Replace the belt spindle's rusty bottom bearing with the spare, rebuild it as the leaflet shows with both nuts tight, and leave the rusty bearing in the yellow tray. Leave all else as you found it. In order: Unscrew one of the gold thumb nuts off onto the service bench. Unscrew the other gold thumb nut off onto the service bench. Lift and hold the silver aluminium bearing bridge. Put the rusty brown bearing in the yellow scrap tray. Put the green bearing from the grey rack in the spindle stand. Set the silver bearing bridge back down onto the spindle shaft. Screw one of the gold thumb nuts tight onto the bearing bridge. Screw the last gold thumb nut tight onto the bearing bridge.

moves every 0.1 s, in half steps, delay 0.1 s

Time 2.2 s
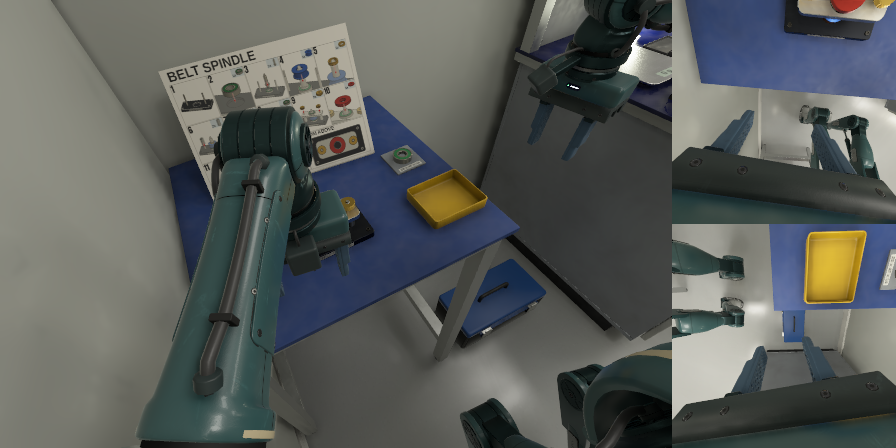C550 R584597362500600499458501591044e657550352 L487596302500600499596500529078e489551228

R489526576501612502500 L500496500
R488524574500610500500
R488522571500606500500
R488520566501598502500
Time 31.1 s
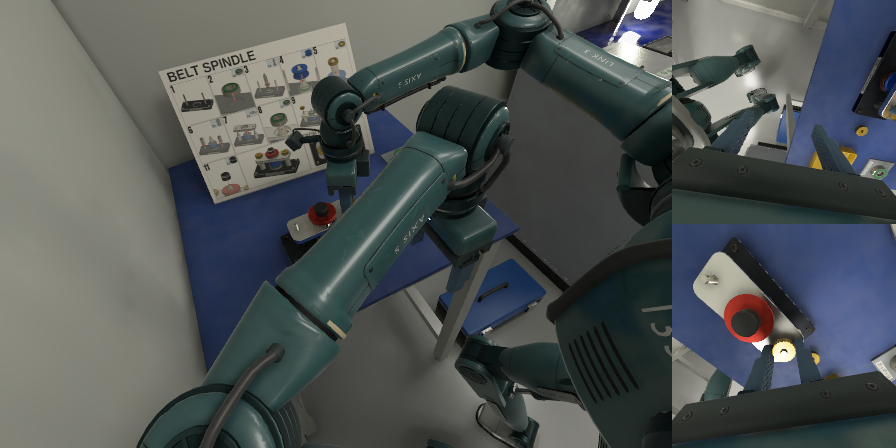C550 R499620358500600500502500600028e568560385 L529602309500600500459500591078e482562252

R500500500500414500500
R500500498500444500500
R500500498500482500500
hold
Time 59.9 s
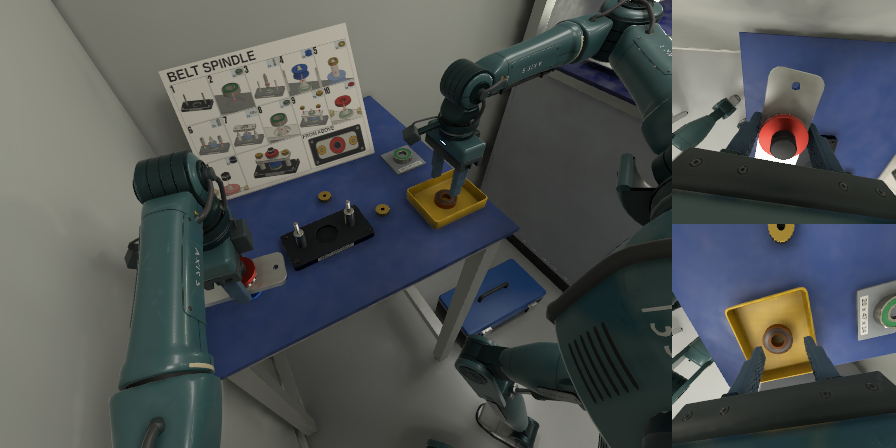C550 R549626374500600500460500592053e620569400 L457613313500600501474499597058e478568241

R463496576e484496501
R459500584e478502503
R459502586502500502500e472498500
R459504586
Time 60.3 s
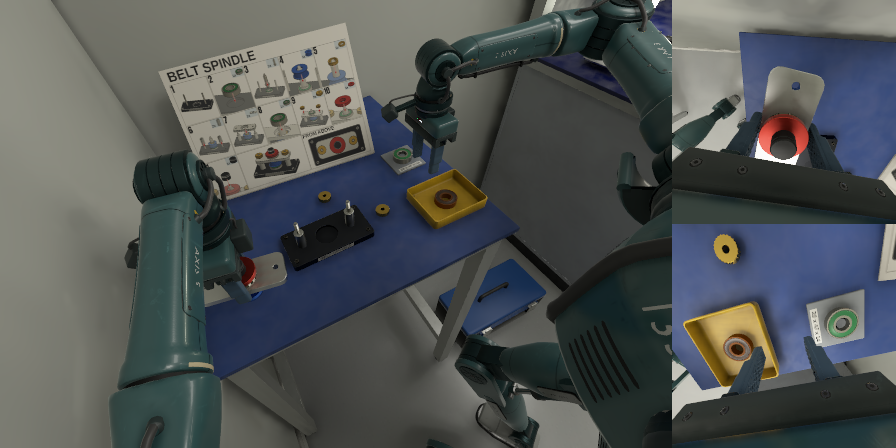C550 R541625391500600499460501592053e616568400 L457612313500600501474499597058e478567241

R459504582
R466510568
R475516551
R484518531
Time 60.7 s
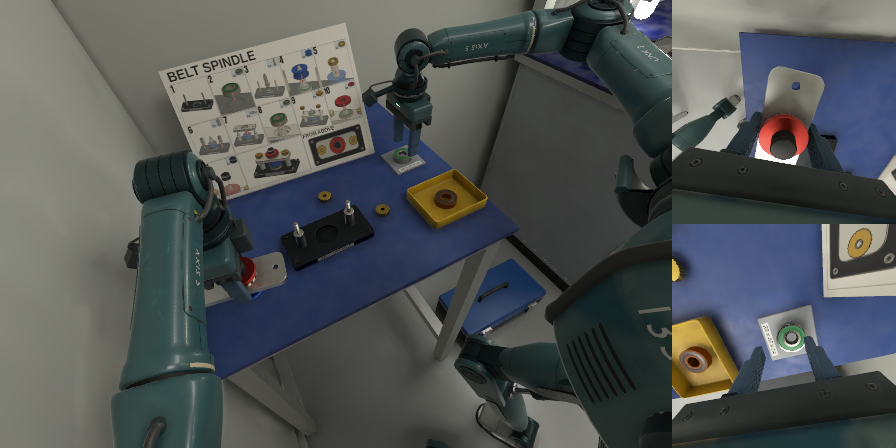C550 R533627408500600499460501592053e608568400 L457613313500600501474499597058e478568241

R493514514
hold
R500502500
hold
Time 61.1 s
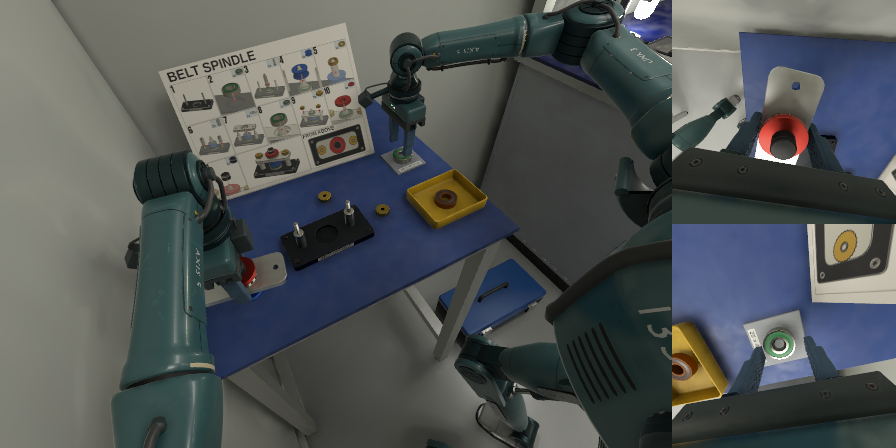C550 R532630411500600500460500592053e606569400 L457613313500600501474499597058e478568241

hold
R504504496500500500511
R506508494
R506514492
R506520492
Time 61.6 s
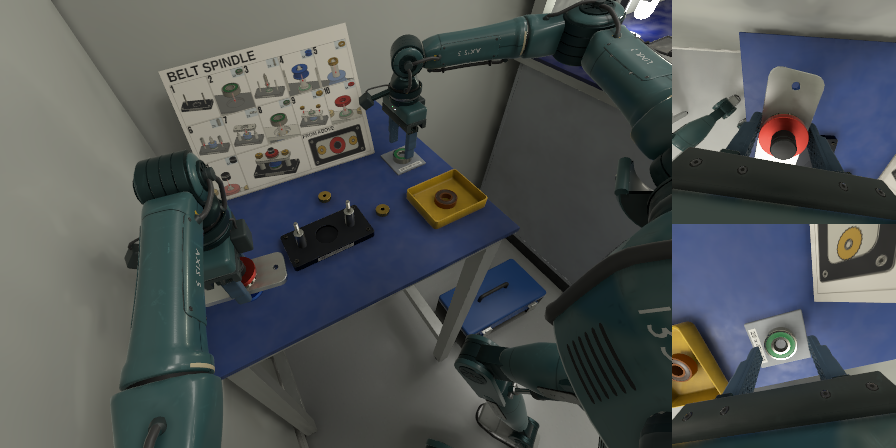C550 R532631410500600500460500592064e606569400 L457613313500600501474499597058e478568241

R504520496
R502514498
hold
hold
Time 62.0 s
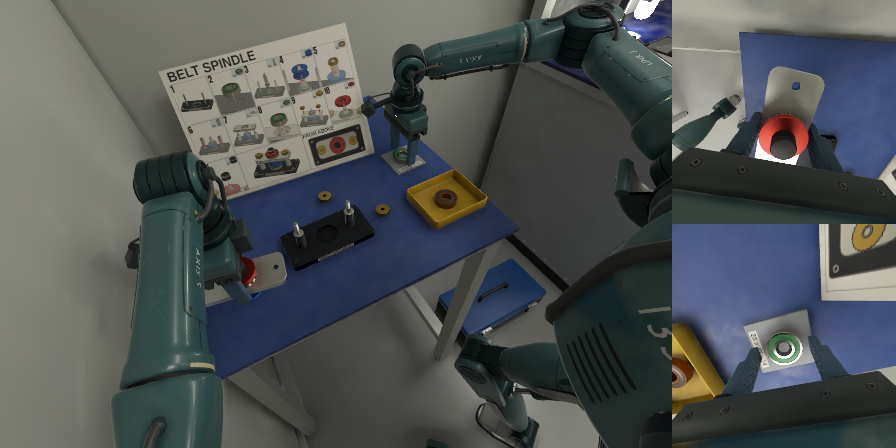C550 R533635409500600500460500592064e607571400 L457613313500600501474500597058e478568241

R500500500
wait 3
R500498500500500500460
R500498500500500500460
R500500500500500500460
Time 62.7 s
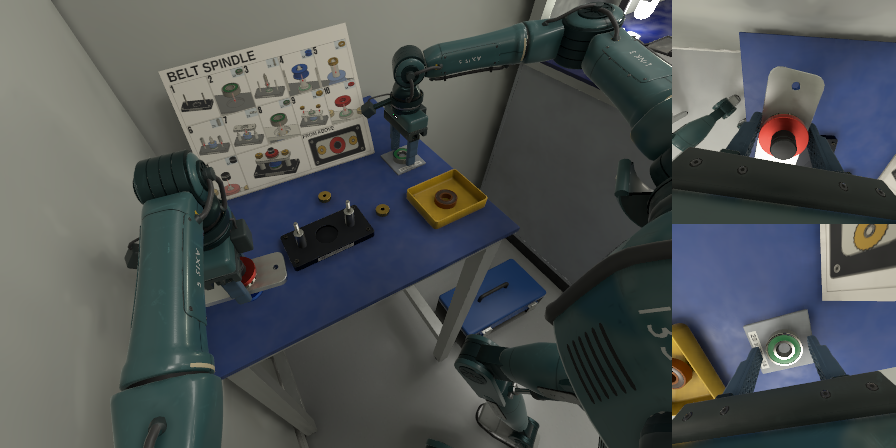C550 R533635409500600500460500592057e607571400 L457613313500600501474499597058e478568241

R500500500500500500460
R502500500500500500490
R502500500500500500490
R500500500500500500490
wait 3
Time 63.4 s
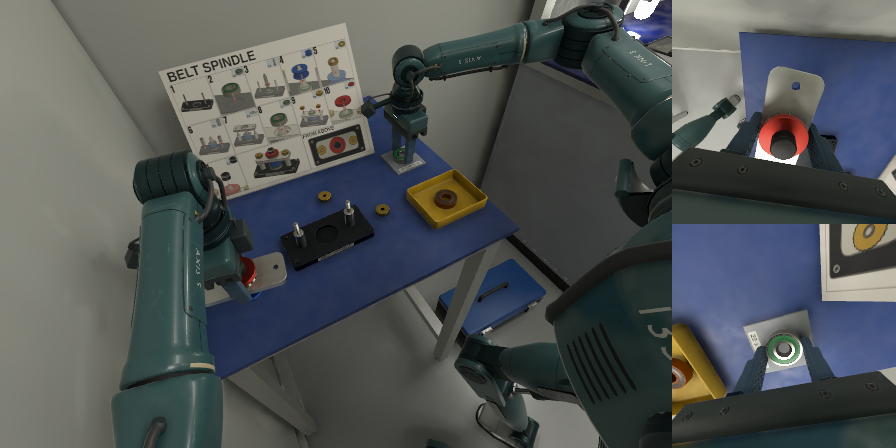C550 R533635409500600500460500592046e607571400 L457613313500600501474499597058e478568241

hold
R500490498
R500476496
R495452492500500502500
R489430487
R483418479500498502500
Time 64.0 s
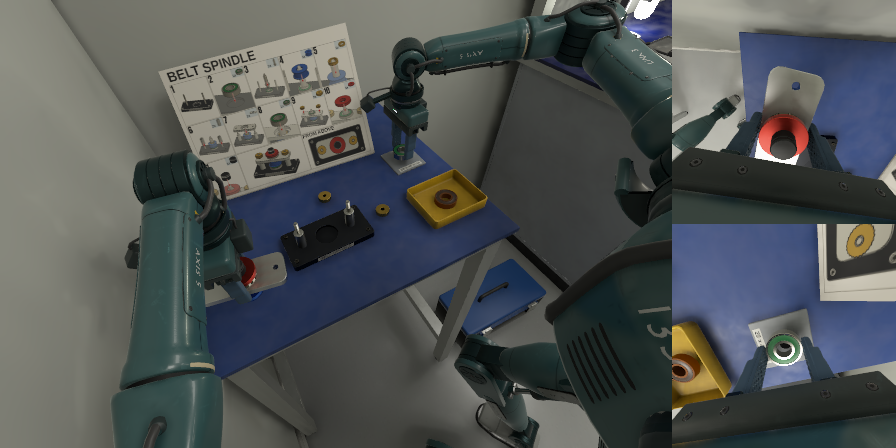C550 R532629408499600499460500592046e607569400 L457613313500600500474500597058e478568241

R476420468498500504500e484468495
R465438454498500504500e472468492
R454460439498500504500
R444484428498500504500
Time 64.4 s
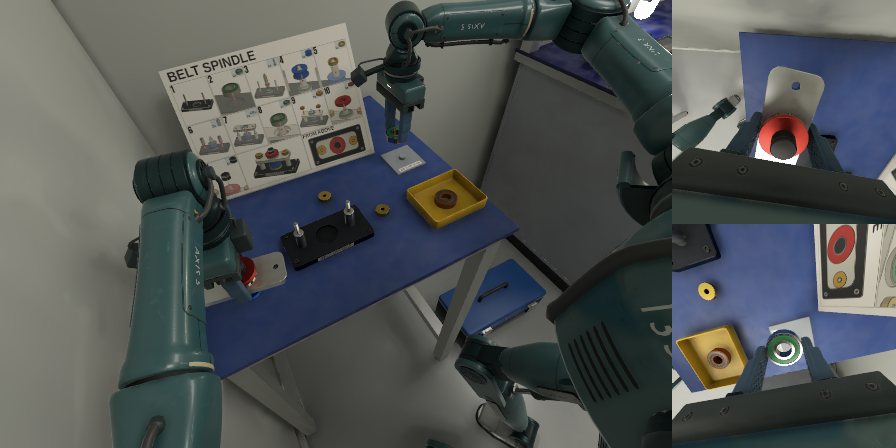C550 R526613401497600499459500591046e603563399 L457613313500600501474499597058e478568241

R439494422498500504500
R437500418498500504500
R437498418498500504500
R437498418498500504500
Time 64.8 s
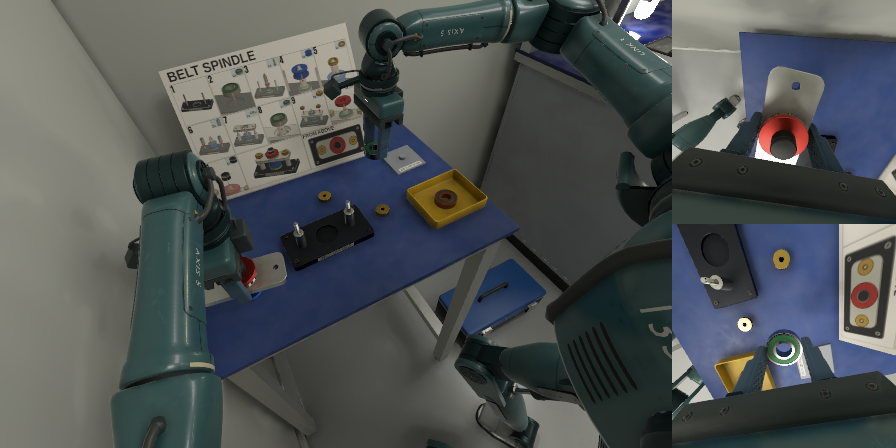C550 R513611385494600497460500591046e590561396 L457613313500600500474500597058e478568241

R437500418498500506500
R437500420e436488466
R439502420500500504500
R444516428500500506500
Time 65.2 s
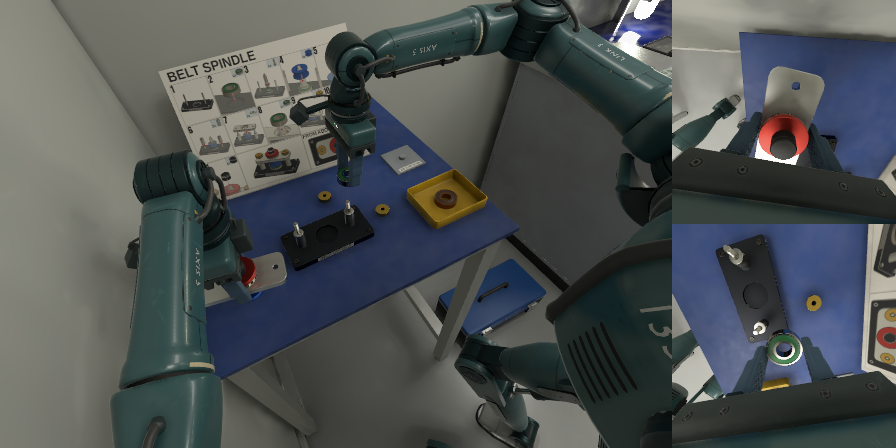C550 R497611365491600496460500591046e571558387 L457613313500600501474499597058e478567241

R454534441498500506500
R468554460
R480566475498500504500
R489562485
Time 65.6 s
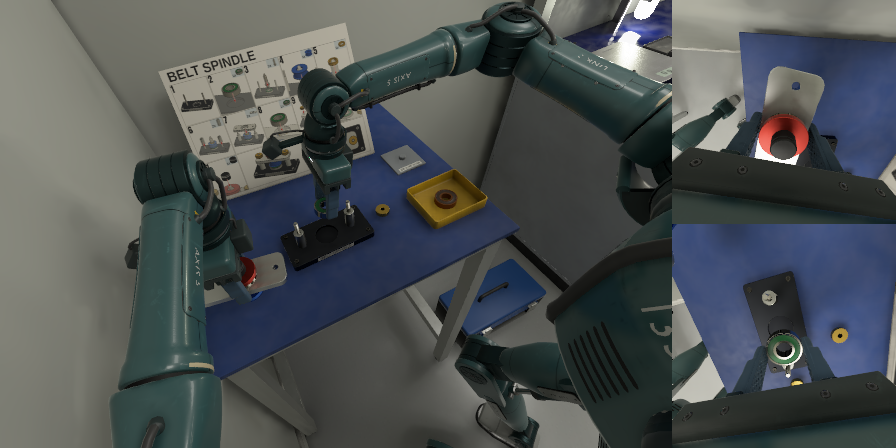C550 R488618354489599495460500591046e564562383 L457613313500600501474500597058e478568241

R496546494
R500530498
R500516498
hold
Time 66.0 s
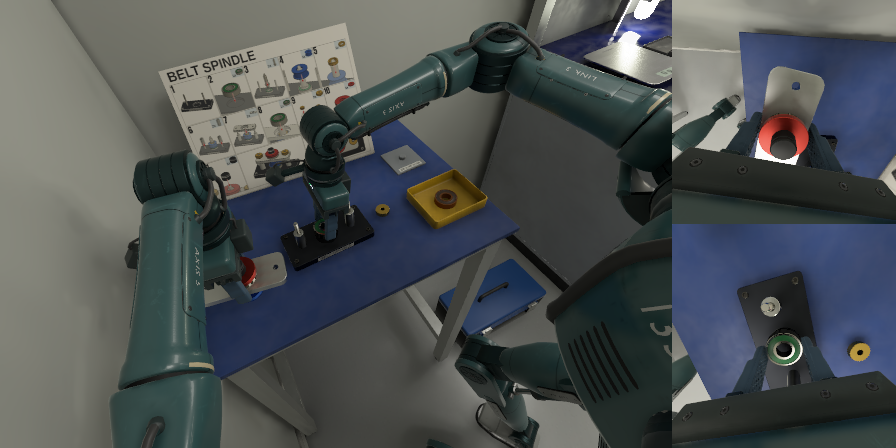C550 R486630352488599494460500591046e562567383 L457613313500600501474499597058e478568241

R502500500
hold
hold
R500500500
R500502500
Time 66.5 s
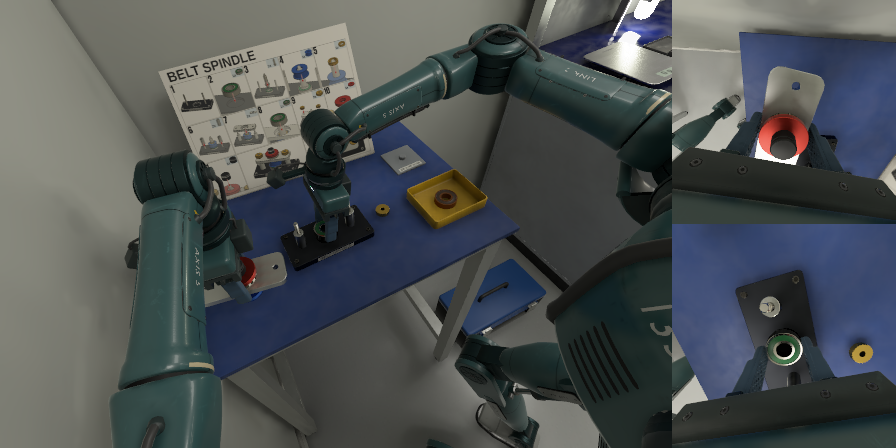C550 R486630352487599495460500591046e562568383 L457613313500600501474499597058e478568241

R498506500
R498508500
R500506500
R502504500
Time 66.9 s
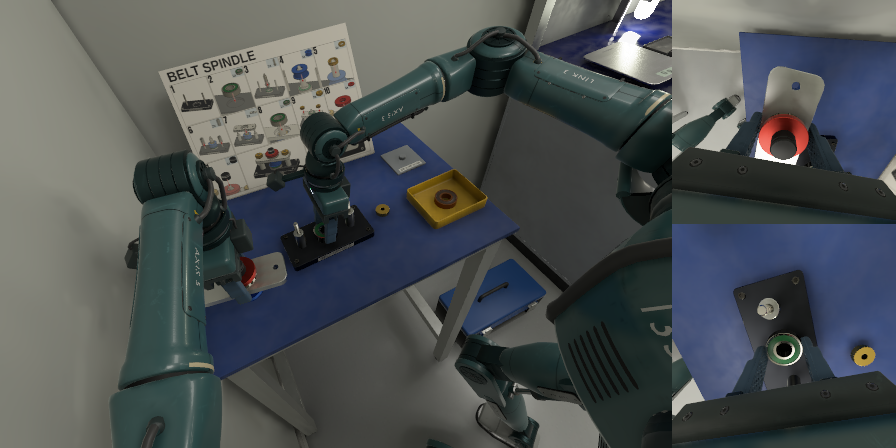C550 R486632352488599494460500591046e562569382 L457613313500600501474499597058e478568241

R504502500
R504500500
R504502500502500496500
R502502500505500490500
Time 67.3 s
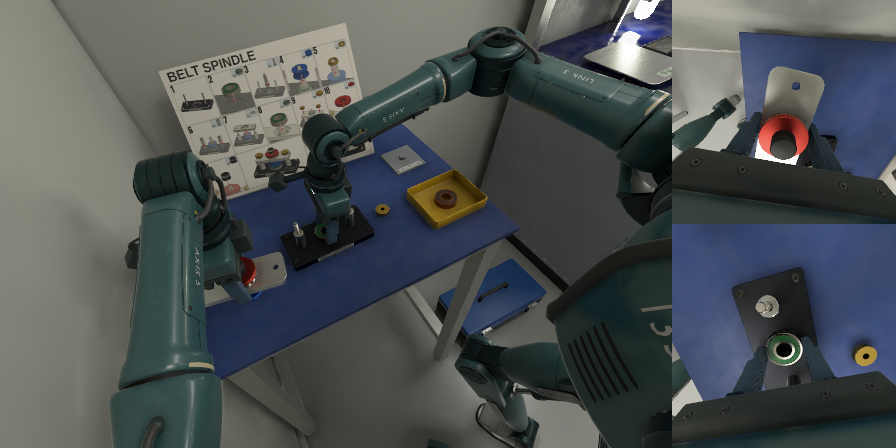C550 R486633352488599495460500591046e562569383 L457613313500600501474499597058e478568241

R500502500507500488500
R498504500507500486500
R498504500507500486500
R498504498
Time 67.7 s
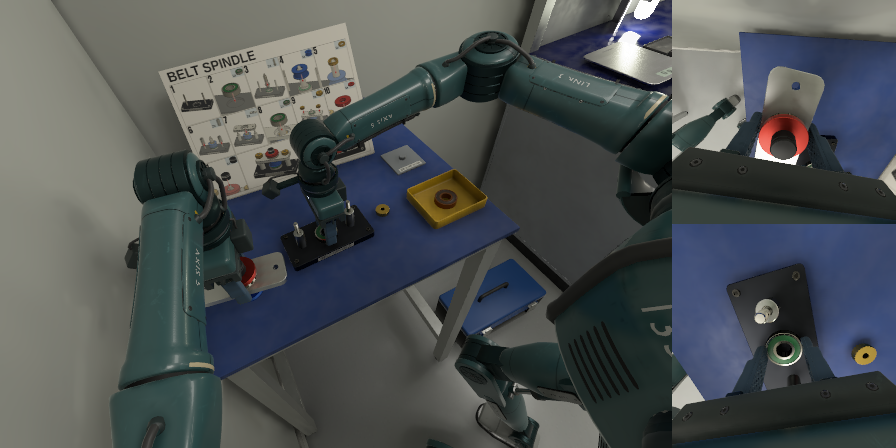C550 R486634352498600499459500591046e558569379 L457613313500600501474500597058e478568241

hold
hold
hold
R500500500500500500500
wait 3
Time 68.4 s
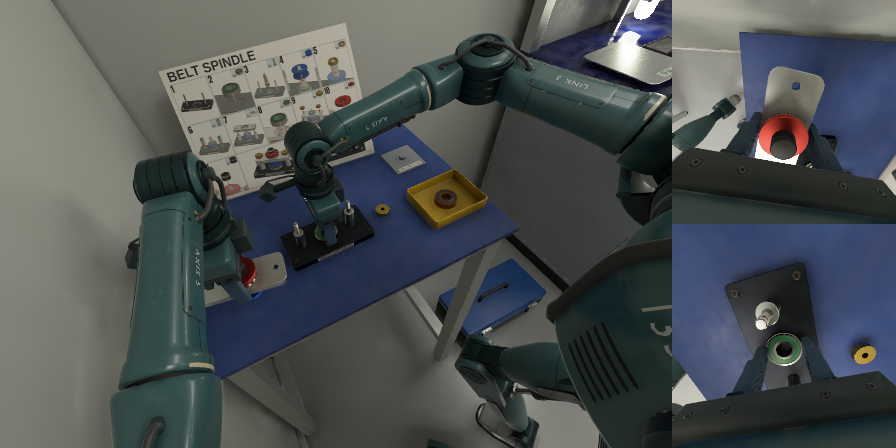C550 R486634352500600500460500591046e556569377 L457613313500600501474499597058e478568241

R500498500
hold
hold
hold
R500500500500500500512
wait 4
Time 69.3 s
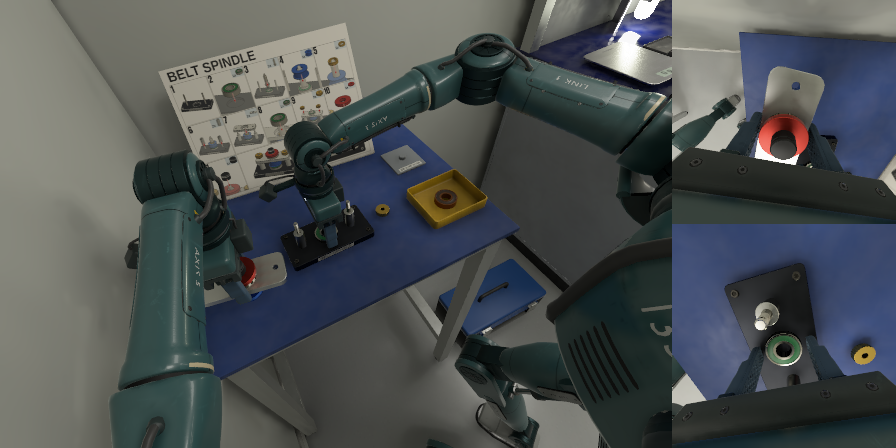C550 R486634352500600500460500591058e556569377 L457613313500600501474499597058e478568241

hold
R500492500
R500480500500498500500
R502456504500490502500
R503436512500478500500
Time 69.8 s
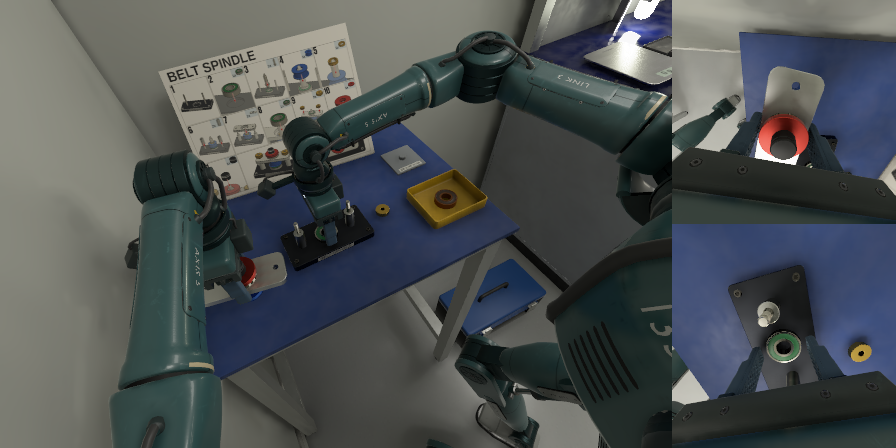C550 R486631352500600500458500591058e556568377 L457613313500600501474499597058e478568241

R506424526500462500500
R509426541500448500500 L502494500
R512446565502442500500 L507492508500498500500
R515468585502440500500 L515488519498496500500
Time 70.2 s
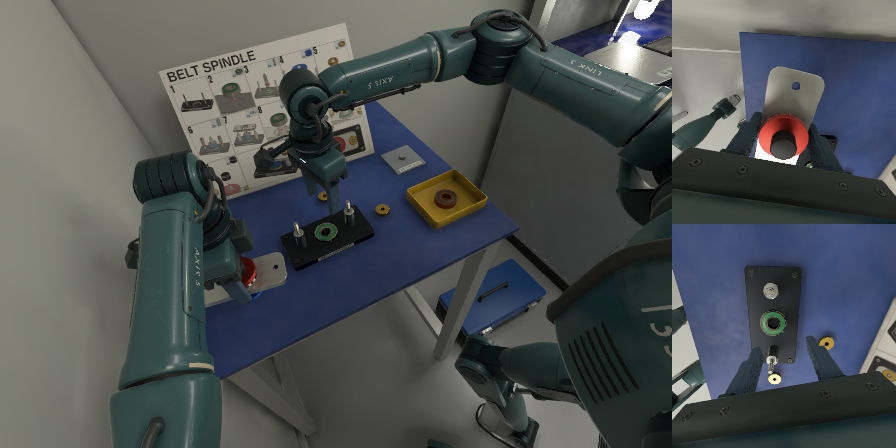C550 R488615359500600500431500573058e559562379 L457613313500600501474499597058e478568241

R518484599500438500500 L526482536498492500500
R521492606500438500500 L537476548500488500500
R521496606502438500500 L545472555500488500500
R520496603502438500500 L546472559500488500500
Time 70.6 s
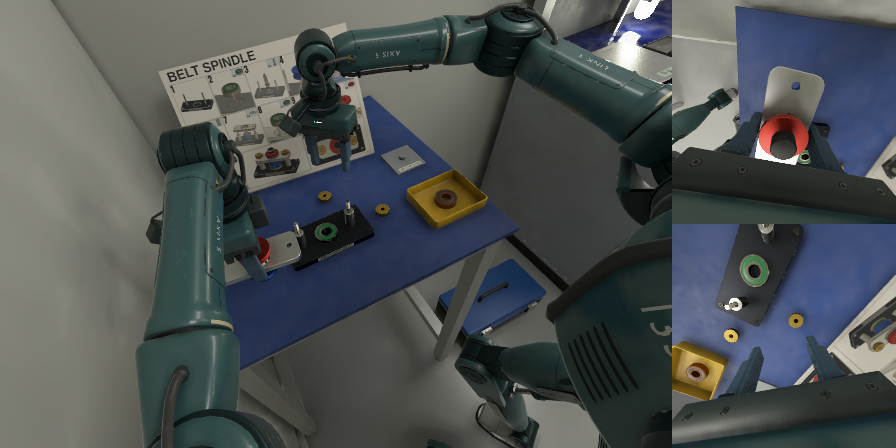C550 R492612381500600500406500534058e566562385 L463609322500600500467500595058e480566248

R518494601502440500500 L548474561502488500500
R518494595502444500500 L548478561502488500500
R514496569502458500500 L546484559500492500500
R509498545502474500500 L544488559500496500500
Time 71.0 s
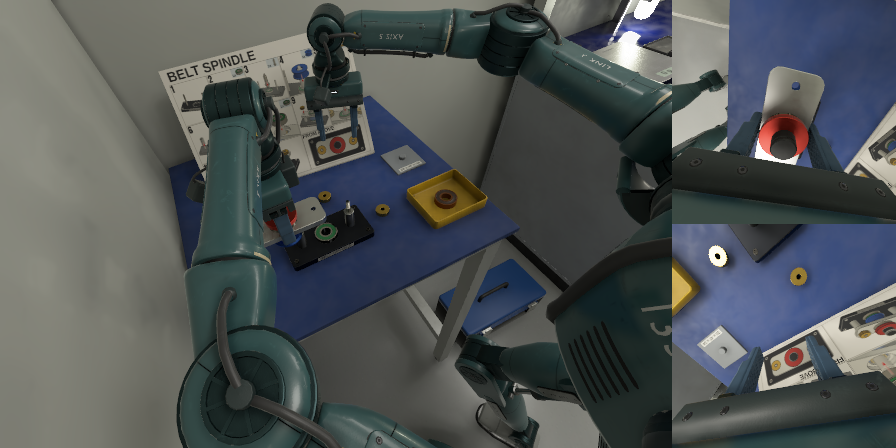C550 R496611403500600499400500491058e569563387 L474605335500600500459500591058e485563260

R505500520502486500500 L545492557
L543498555
L535508544
R500498500 L526520532
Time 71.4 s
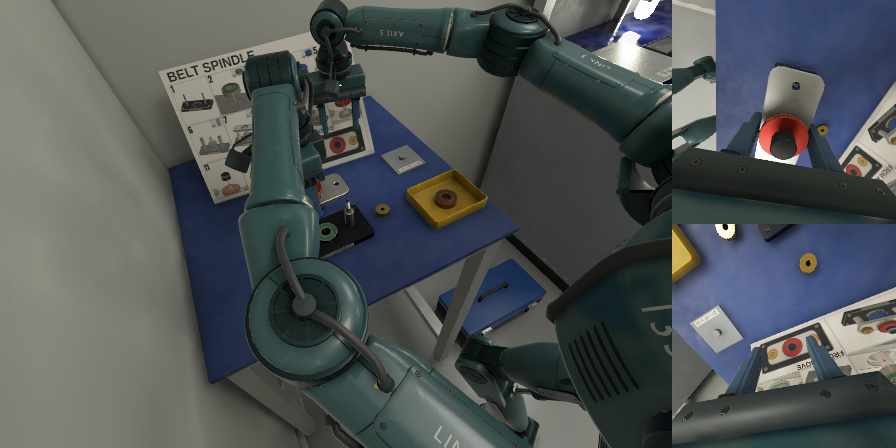C550 R497611407500600500402500482058e569564387 L484605348500600500458500591058e494562273

L515532519
L506538506
L502536500
L500526500
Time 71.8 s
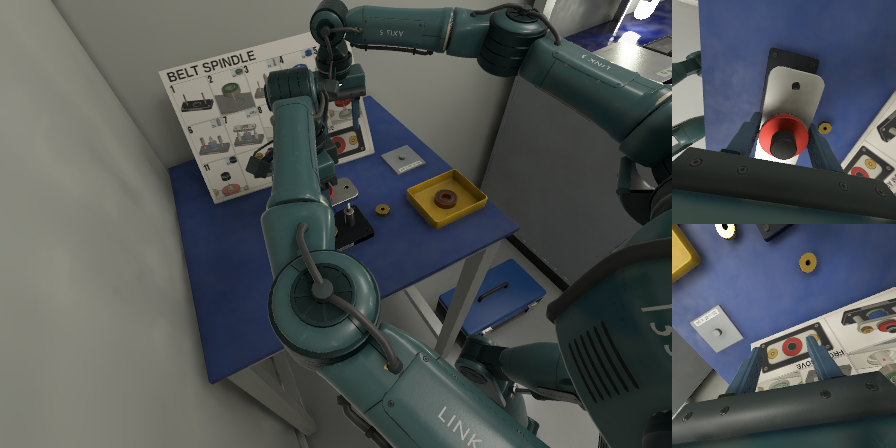C550 R497611407500600500402500482058e569564387 L487613351500600500458500591058e497566277

L500516500
L500506500
hold
hold
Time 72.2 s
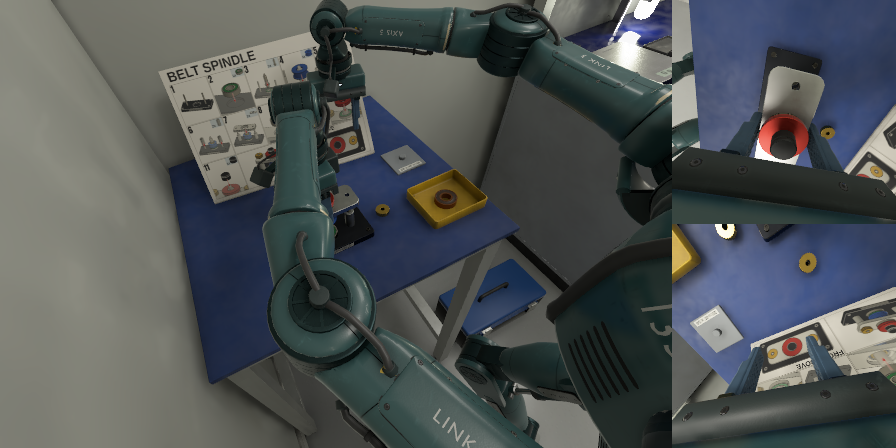C550 R497611407500600500402500482058e569564387 L486617351500600500458500591058e496568277

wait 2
L500496498
L500500498
L500504498
L500506498
L500508498
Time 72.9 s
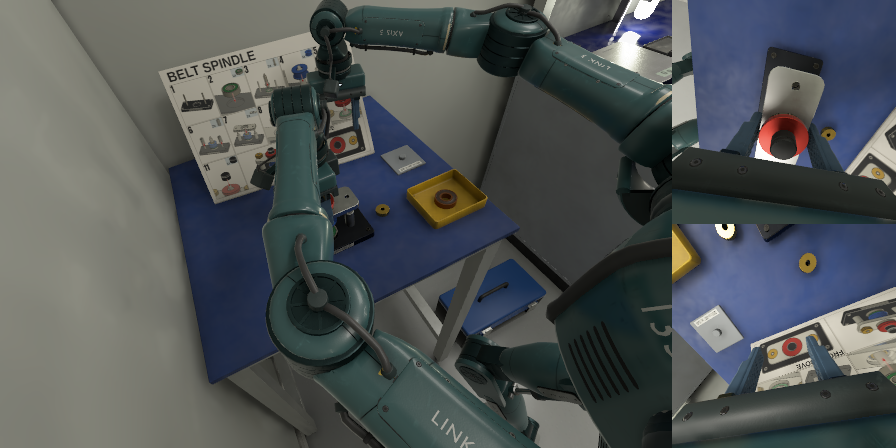C550 R497611407500600500402500482058e569564387 L486618351500600500458500591058e496569276

L502508500
L502506500
L502504500
L500506498
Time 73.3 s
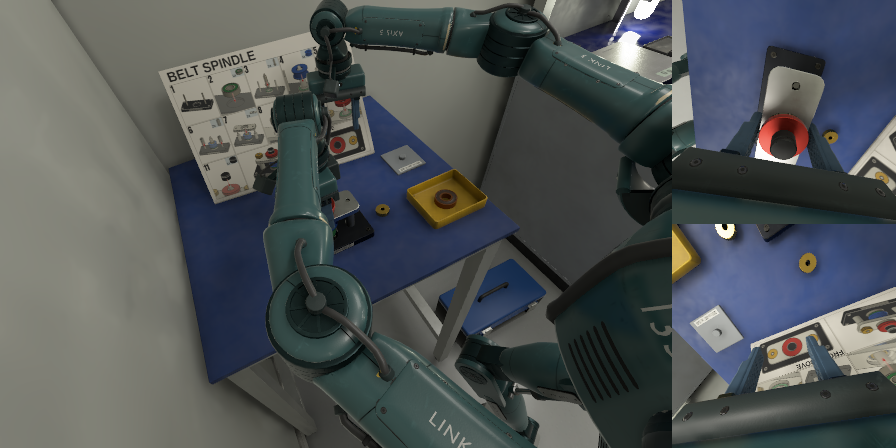C550 R497611407500600500402500482058e569564387 L487620351500600500458500591058e495570276

L500506498
L500506500
L500502502
L500500504
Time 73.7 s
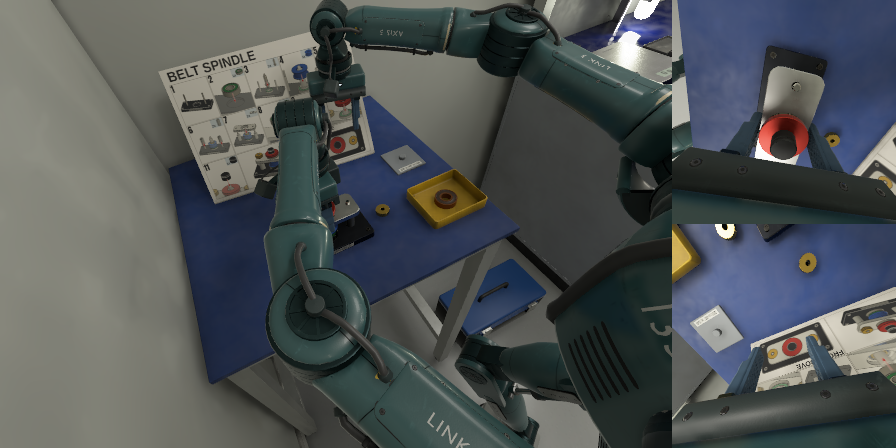C550 R497611407500600500402500483058e569564387 L486622351500600500458500591058e495571276

L500498500
L500498494500500500500
L502498494
L504498500
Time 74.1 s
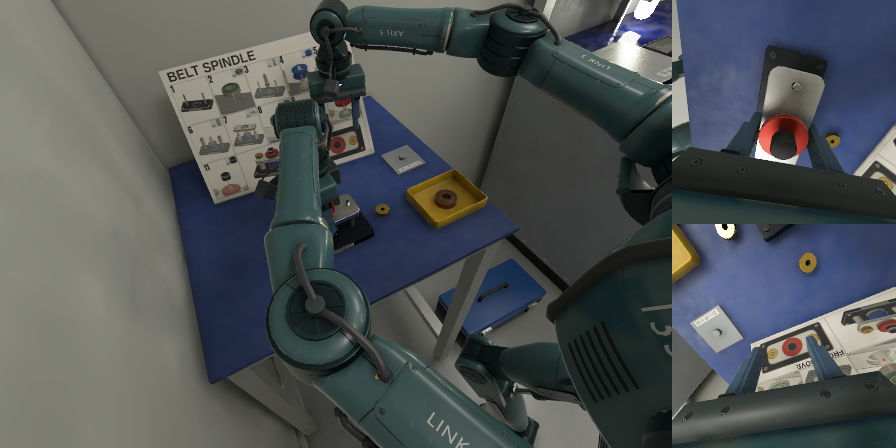C550 R497611407500600500402500483058e569564387 L486623351500600500458500591058e495571276

L504498502
L498496500
L496496498
L500496496
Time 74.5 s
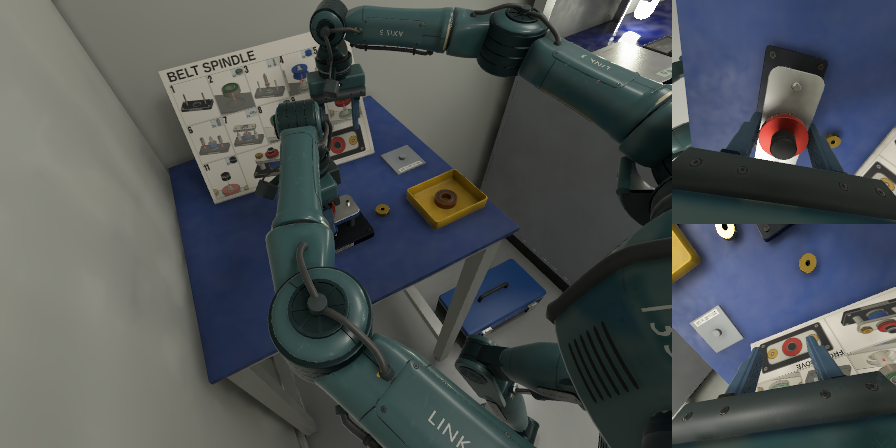C550 R497611407500600500402500483058e569564387 L486623351500600500458500591058e495571276

L504496496
L504498498
L500500502
L500502500
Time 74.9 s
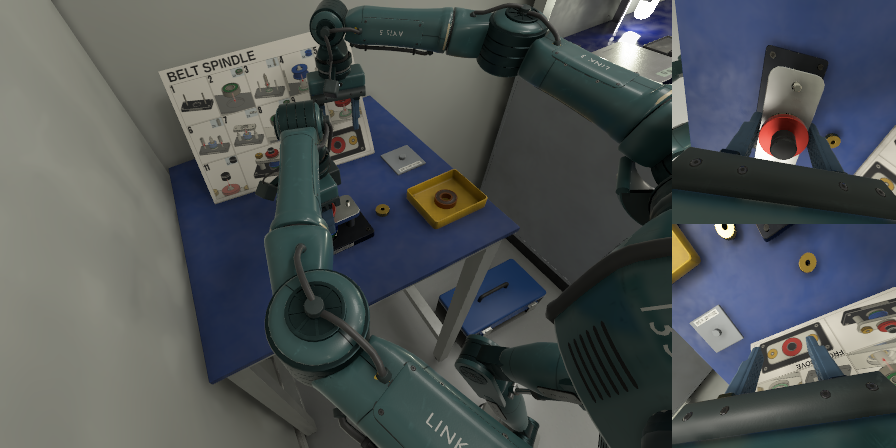C550 R497611407500600500402500482058e569564387 L486624351500600500458500591058e495572276

L500502496
L500502496
L502502500
L502502500
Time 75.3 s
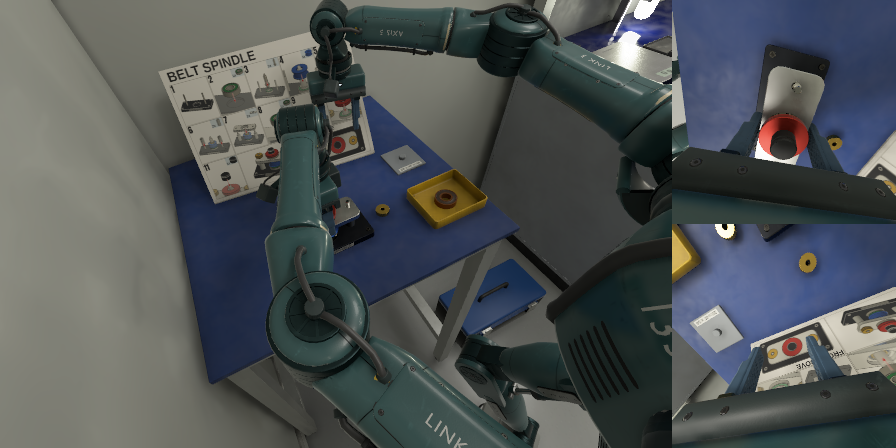C550 R497611407500600500402500483058e569564387 L486625351500600500458500591058e495572276

L500502500
hold
hold
L500496500
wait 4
L500496500
hold
hold
hold
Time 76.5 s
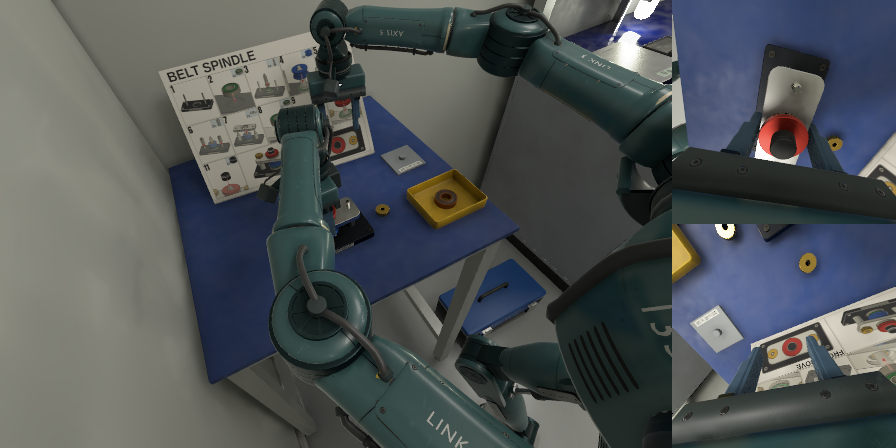C550 R497611407500600500402500483058e569564387 L487625351500600500458500591058e495572276

L500500500500500500516
hold
hold
hold
hold
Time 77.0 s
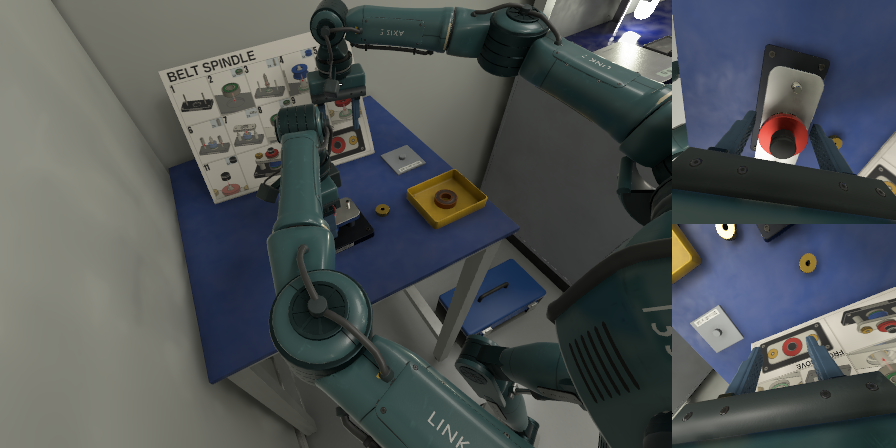C550 R497610407500600500402500483058e569564387 L486625351500600500458500591074e495572276

hold
R500500500500500500488 L500494498
L500486498
L500470500
L502454500
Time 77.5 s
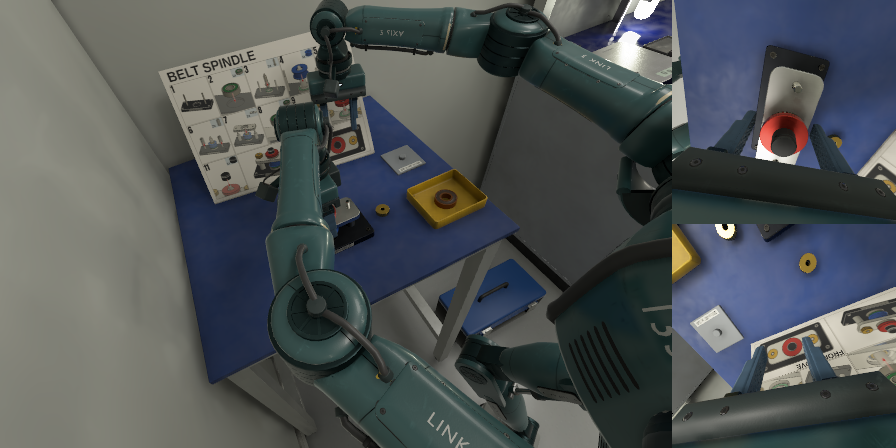C550 R497611407500600500402500482046e569564387 L486623351500600500458500591074e495572276

L508448495
L515452487
L532466472
R498502498 L553482457
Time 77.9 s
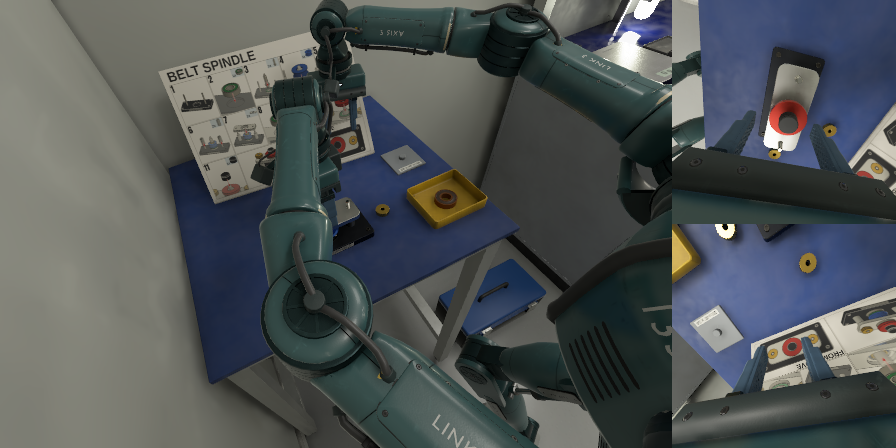C550 R497611407500600500402500483046e569564387 L488613350500600500458500591074e495566275

R495508488 L568494442
R488516471 L574500434498498500500
R477528450 L578502433
R468538432 L580502433
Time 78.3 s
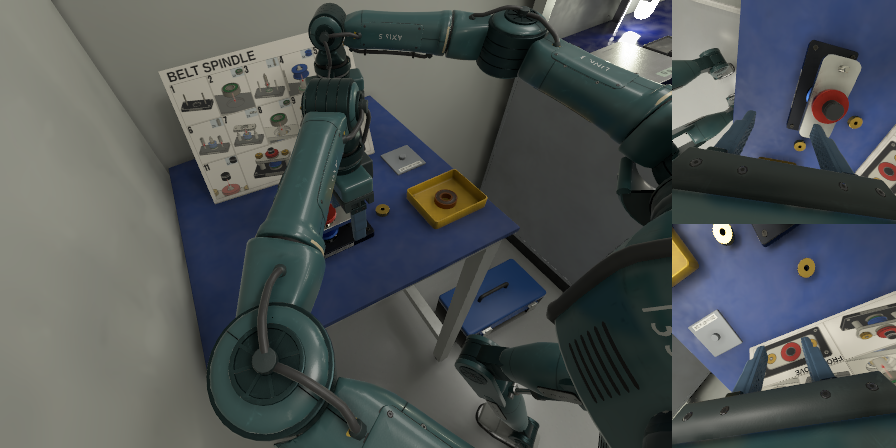C550 R496612404500600500402500483046e569564387 L502611338499600500458500591074e487565264

R465546422 L580504433
R465550420 L580504433
R470550432 L576504435
R477548448 L570502440500498498500
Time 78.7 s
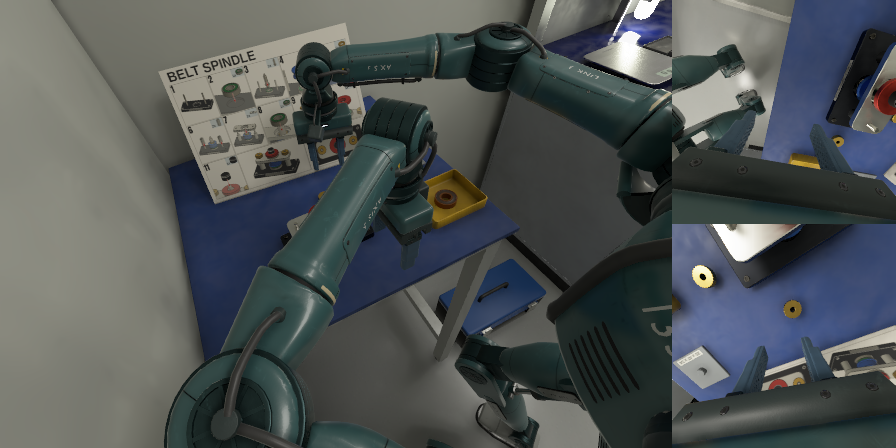C550 R488622387500600500402500483046e563568383 L519611322499600500457500590074e483565257

R486538471498500500500 L553502457
R495524488 L534502472498500500500
R498512496 L517502487
R500504500 L506500496
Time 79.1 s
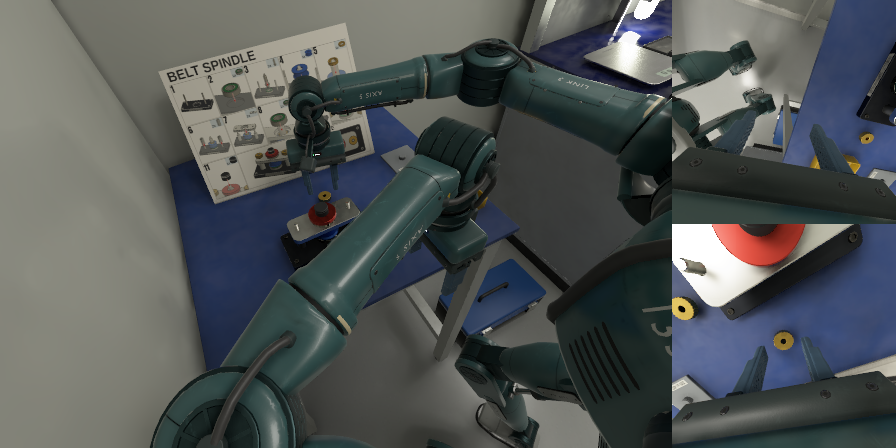C550 R485630380500600500402500483046e559572381 L531612312499600500457499590074e482564254

hold
hold
R500504500
R500510500
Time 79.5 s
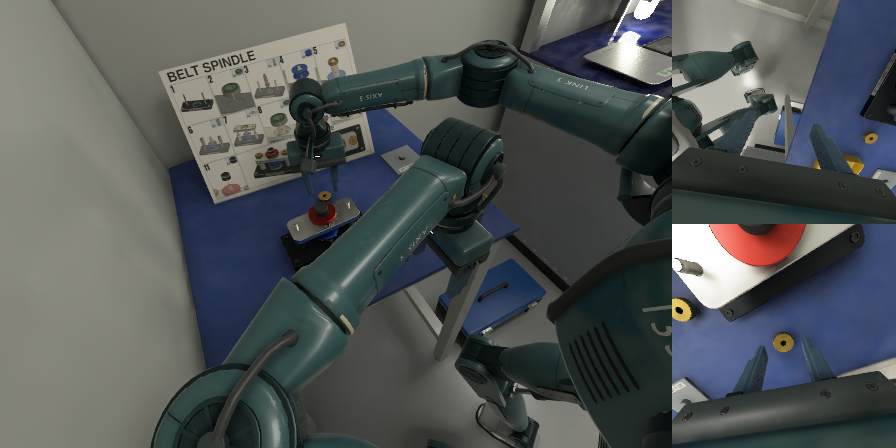C550 R485631380500600500402500483046e559573381 L531612312500600500457500590074e483564255

R500520500
R500526500
R500524500
R500516500
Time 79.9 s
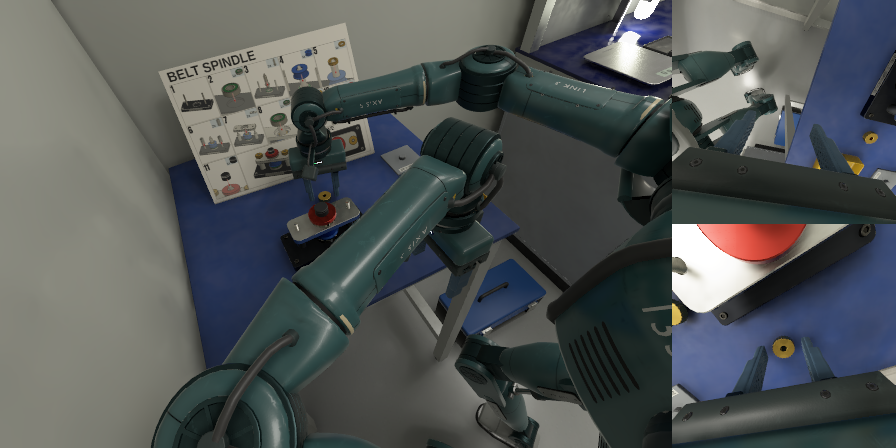C550 R485636380500600500402500483046e559575381 L531612312500600500457500590074e483564255

hold
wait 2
R500500500500500500460
R500500502500500500460
R500500502500500500460
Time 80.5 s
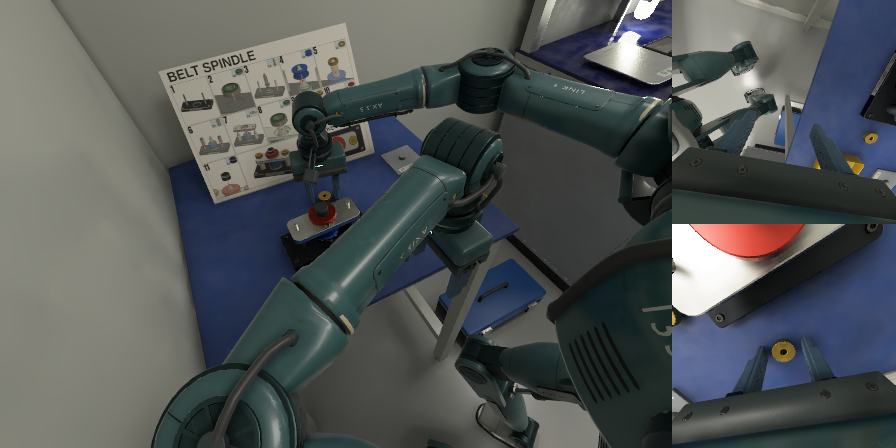C550 R485637380500600500402500483045e559576381 L531612312500600500457500590074e483564255

R500500500500500500464
hold
hold
hold
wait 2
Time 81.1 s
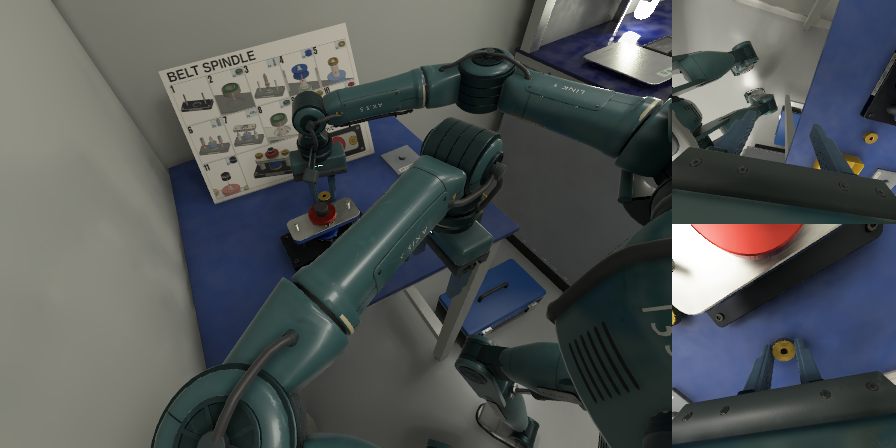C550 R485637380500600500402500483028e559576381 L531612312500600500457500590074e483564255

hold
hold
R500502500
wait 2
R500492498500492500500
R500480496500480500500
R504456494502464500500
R509436489502450500500
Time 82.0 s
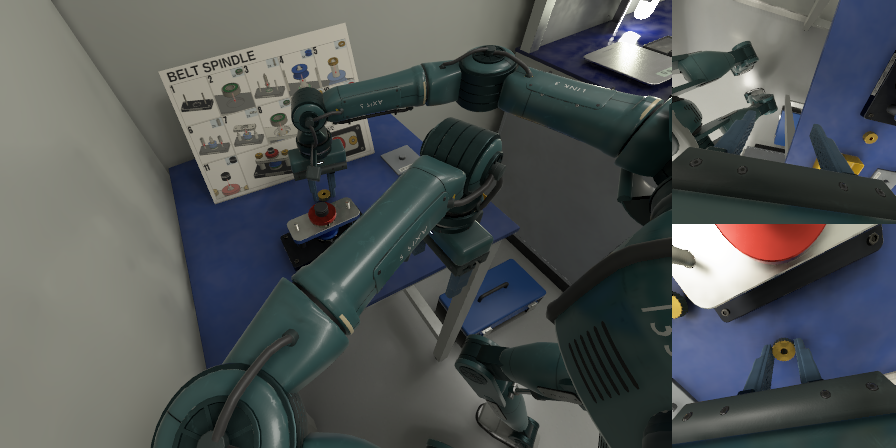C550 R485634379500600500404500472028e559575381 L531612312500600500457500590074e483564255

R513420481500442500500
R518416473500440498500
R524428461500438498500
R533450448500436498500
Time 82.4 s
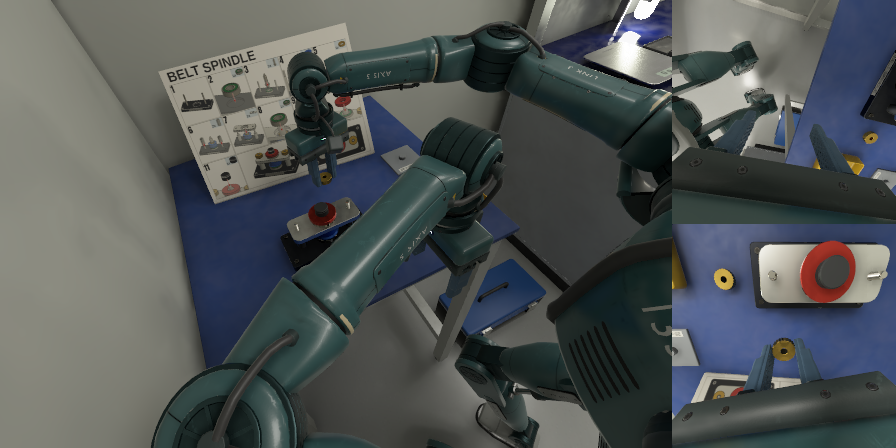C550 R489615373500600500430500429028e563565383 L531612312500600500457500590074e483564255

R540474436500436500500
R544496435500438500500e519488513
R535508448500442498500e513498509
R522514463500446498500e508510506
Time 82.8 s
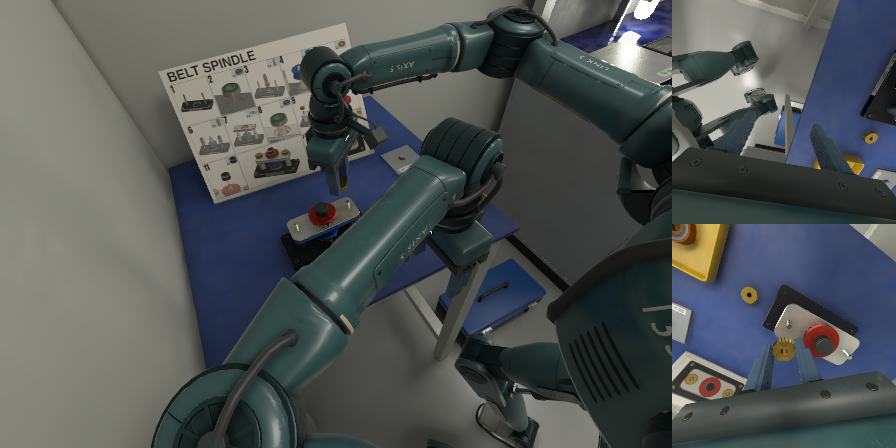C550 R497612361499600501466501406028e567563385 L531612312500600500457500590074e483564255

R511516483498460500500e502510504
R502512494500476500500
R500506500500488500500
R500502500
